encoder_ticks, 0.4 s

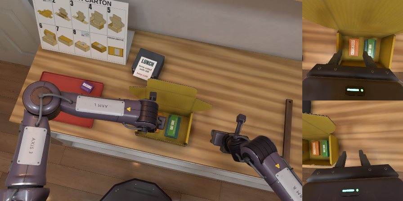R joints 75 75 -88 120 -58 -19 -53, 469 -265 1020, 37 14 -92, 5 -99 -13, 40. L joints 91 15 -106 99 -71 -20 -9, 479 2 999, 31 -1 -95, -4 -100 0, 66. Torso joints 854. Base. Camera 217 -52 2023, 31 7 -95, 22 -98 0
2897,2900,1046,3414,1390,1837,1444,40,3080,2213,839,3173,1240,1822,1949,66,854,0,0,2048

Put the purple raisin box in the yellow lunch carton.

2897,2902,1045,3414,1392,1838,1442,40,3104,2453,802,3322,1292,1802,1814,79,855,0,0,2048
